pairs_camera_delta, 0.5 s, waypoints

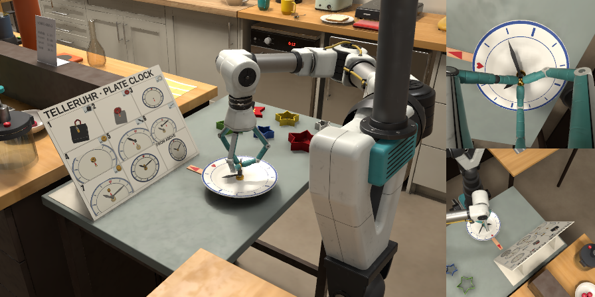R 46 68 1267, 1 87 49, 62 38 -68, 9, tips 0 -11 166, 10 5 167, -10 5 167. Camera 728, -1 -87 -49

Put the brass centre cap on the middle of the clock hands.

position x=+0 y=+5 z=+2 rotation rx=-0.2 ry=-0.1 rz=+0.0 grip=-9 thumb thumb_x=+0 thumb_y=+2 thumb_z=-1 index index_x=-4 index_y=-2 index_z=-2 middle middle_x=+4 middle_y=-1 middle_z=-1
